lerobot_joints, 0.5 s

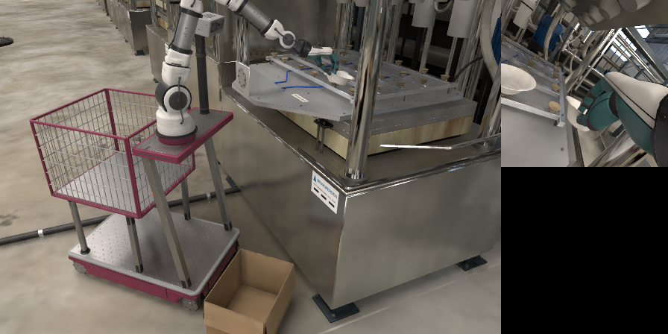R joints -50 13 -24 117 -15 -14 18, 830 221 1113, 42 22 -88, 78 41 47, 0, tips 16 40 124, 21 56 125, 4 52 124, -13 54 122. Camera 1123 -1375 1537, -33 81 -48, 93 37 0
{"j1.pos": -50.1, "j2.pos": 12.9, "j3.pos": -24.2, "j4.pos": 116.5, "j5.pos": -14.6, "j6.pos": -14.2, "j7.pos": 18.4, "grip.pos": 0, "thumb_x.pos": 16.4, "thumb_y.pos": 39.8, "thumb_z.pos": 123.8, "index_x.pos": 21.2, "index_y.pos": 55.5, "index_z.pos": 125.5, "middle_x.pos": 3.9, "middle_y.pos": 52.1, "middle_z.pos": 124.0, "ring_x.pos": -12.6, "ring_y.pos": 53.7, "ring_z.pos": 121.7}

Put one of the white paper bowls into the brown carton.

{"j1.pos": -38.7, "j2.pos": 4.0, "j3.pos": -19.8, "j4.pos": 121.9, "j5.pos": -18.0, "j6.pos": 4.2, "j7.pos": 18.2, "grip.pos": 0, "thumb_x.pos": 14.4, "thumb_y.pos": 50.7, "thumb_z.pos": 120.8, "index_x.pos": 20.6, "index_y.pos": 47.4, "index_z.pos": 122.5, "middle_x.pos": 3.9, "middle_y.pos": 51.4, "middle_z.pos": 122.9, "ring_x.pos": -12.1, "ring_y.pos": 50.4, "ring_z.pos": 120.3}
